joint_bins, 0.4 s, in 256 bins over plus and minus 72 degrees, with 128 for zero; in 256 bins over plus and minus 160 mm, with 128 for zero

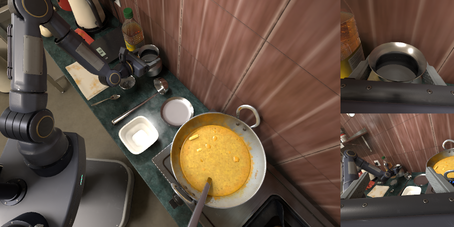R joints -7 -7 -9 123 72 69 84, 348 -60 426, 21 97 -7, 92 -22 -33, 110. L joints 83 37 35 123 0 -66 148, 376 609 117, 59 76 -27, 79 -61 0, 85. Torso joints 530. Camera 520 28 841, -4 39 -92, 100 8 0

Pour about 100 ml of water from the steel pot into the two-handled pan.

128 128 128 128 128 128 128 255 130 106 135 135 140 139 131 176 128
